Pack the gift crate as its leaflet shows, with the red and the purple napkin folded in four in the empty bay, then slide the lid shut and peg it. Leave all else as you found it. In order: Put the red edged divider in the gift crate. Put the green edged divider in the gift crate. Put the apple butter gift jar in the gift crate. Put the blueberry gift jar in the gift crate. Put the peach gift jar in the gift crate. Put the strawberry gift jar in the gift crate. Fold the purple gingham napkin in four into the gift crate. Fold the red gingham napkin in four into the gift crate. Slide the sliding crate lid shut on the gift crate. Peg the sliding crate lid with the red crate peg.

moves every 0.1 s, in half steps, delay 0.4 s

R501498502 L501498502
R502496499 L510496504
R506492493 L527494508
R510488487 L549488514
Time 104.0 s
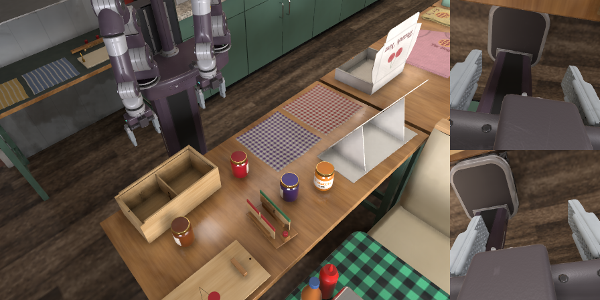C546 R401720489500600500420500439094e399598515 L466714531500600500420500439094e469598568

R516484480 L569484519
R518482475 L577484524
R518482475 L579484528
R518482475 L579486534
R518482475 L578486541
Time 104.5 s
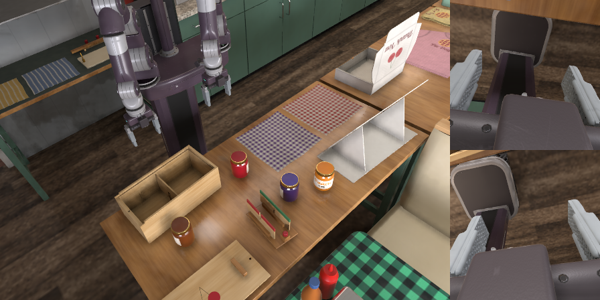C546 R403718486500600500420500440094e400598516 L476712533499600500420500439094e474596571

R515480474 L573488545
R515480474 L568492547
R514480472 L567492550
R513482473 L566490548
R513482473 L567490550
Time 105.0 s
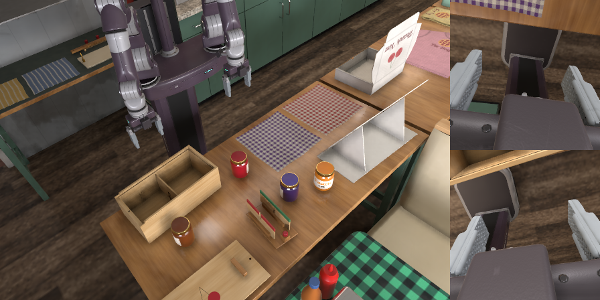C546 R407713478500600500420500440094e402597515 L497708542499600500420499439094e483594579

R514480472 L566492553
R516478476 L563494552
R516478476 L560492549
R513484479 L549494540
R508490488 L535496527
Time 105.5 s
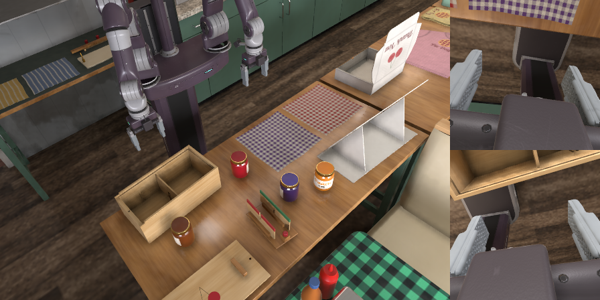C546 R411708470500600500420500440094e403597513 L515706555499600499420499439094e489592586

R504494494 L520496516
L507498506
R498498501
hold
hold
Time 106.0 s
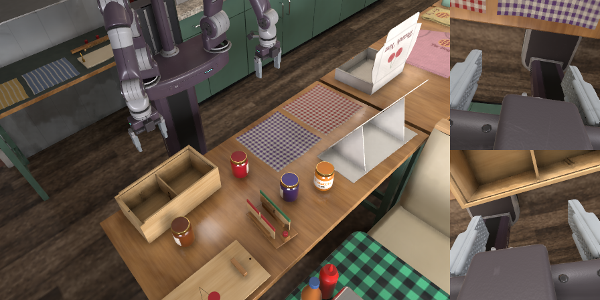C546 R415705465500600500420500440094e404598512 L527705564499600500420499439094e494593590

hold
R499498503 L500498504
R498496505
hold
L499498503
hold
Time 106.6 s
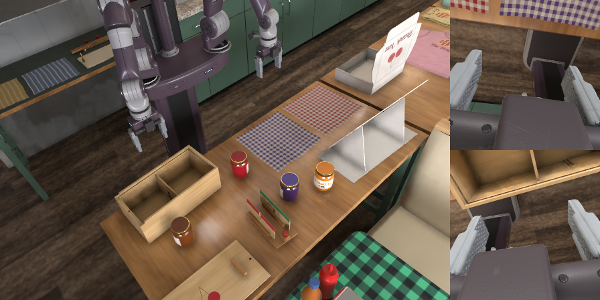C546 R415705465500600500420500440094e404598512 L527705564500600500420500439094e494593589

hold
R509504496
R522508486
R537512474
R549516466
R551520466
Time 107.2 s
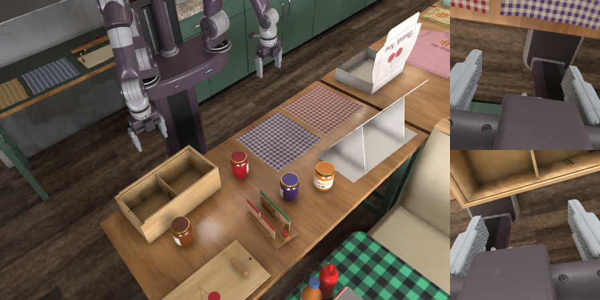C546 R415705465500600500420500440094e405598512 L527705564500600500420500439094e494593590

R546520470
R535514479
R523506488 L497498503
R511500495
hold
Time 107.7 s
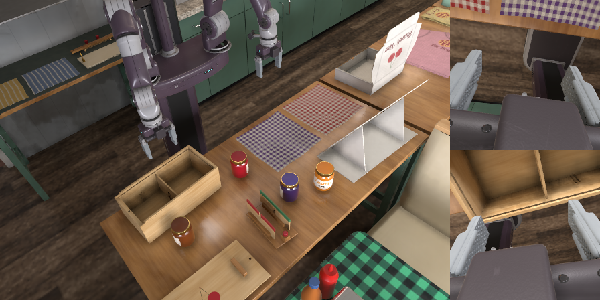C546 R426709457499600501420500440094e412604503 L527705564500600500420500439094e494592590

hold
hold
B503501500
B510505500
B521511500
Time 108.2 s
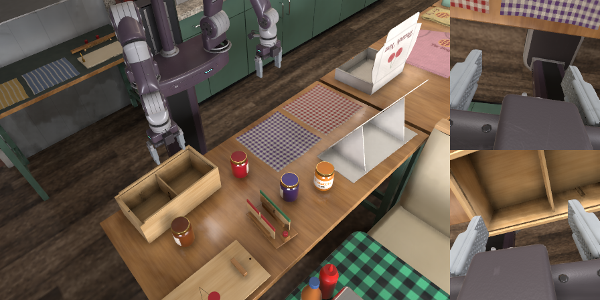C546 R431711454500600500420500440094e414606502 L527705564500600500420500439094e493592590

B532517500
R512502497 B541521501
B548525501
B554528501
B556528501
